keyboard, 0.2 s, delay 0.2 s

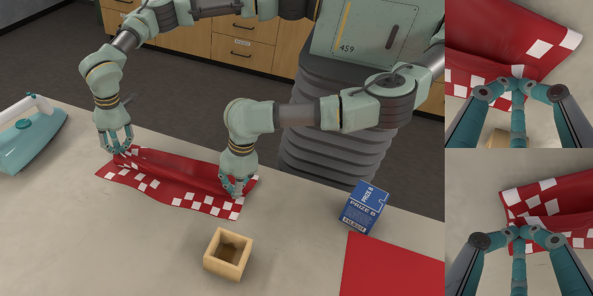R -256 651 690, 1 100 0, 52 -1 -86, 1, tips 0 -8 147, 7 5 147, -7 5 147. L 68 671 567, -1 100 0, 83 1 56, 0, tips 0 7 146, 7 -5 148, -7 -6 148. Camera 699, 4 68 73, 100 -5 0

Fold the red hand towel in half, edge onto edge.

R> a1 f7 s3 z38 L> z41
